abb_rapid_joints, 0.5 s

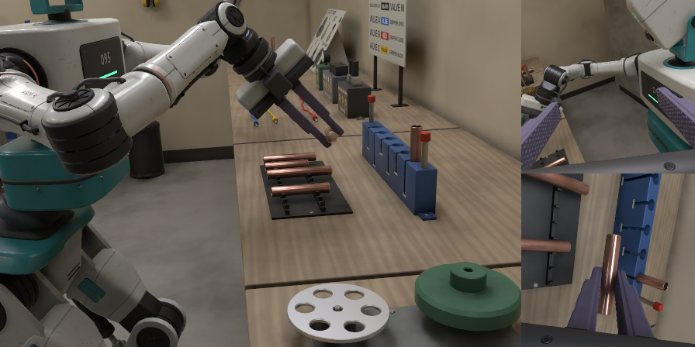R joints 83 43 -67 112 -119 79 -36, 577 -120 131, 63 23 -74, 73 12 67, 18. L joints 69 54 -18 97 -29 92 -35, 329 176 390, -26 -94 -21, -96 27 -1, 128. Torso joints 244. Camera 566 -1045 372, -12 94 -32, 99 10 -6
T_ROB_R: MoveAbsJ [82.9,42.6,-67.3,111.7,-119.2,78.8,-35.6], vmax, fine, tool0;
T_ROB_R: g_MoveTo 18.1;
T_ROB_L: MoveAbsJ [69.5,53.8,-18.5,96.7,-29.2,92.0,-34.7], vmax, fine, tool0;
T_ROB_L: g_MoveTo 128.0;
Set_torso [244.2];

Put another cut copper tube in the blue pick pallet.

T_ROB_R: MoveAbsJ [84.6,43.9,-75.4,105.9,-126.6,54.2,-94.3], vmax, fine, tool0;
T_ROB_R: g_MoveTo 0.2;
